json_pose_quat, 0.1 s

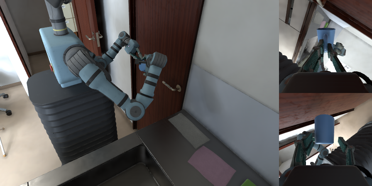R 395 -158 237, 24 78 -58, -39 -47 -79, 78. L 417 -65 233, -2 -96 -28, 50 -25 83, 10. Camera -91 -896 745, 40 67 -62, 86 -51 0
{"right": {"position": [0.395, -0.158, 0.237], "rotation": [0.456, -0.858, 0.234, -0.014], "gripper": 0.078}, "left": {"position": [0.417, -0.065, 0.233], "rotation": [0.579, 0.772, 0.204, -0.163], "gripper": 0.010}}

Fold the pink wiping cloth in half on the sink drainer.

{"right": {"position": [0.389, -0.211, 0.238], "rotation": [0.415, -0.876, 0.246, -0.019]}, "left": {"position": [0.416, -0.065, 0.233], "rotation": [0.584, 0.773, 0.192, -0.156], "gripper": 0.000}}
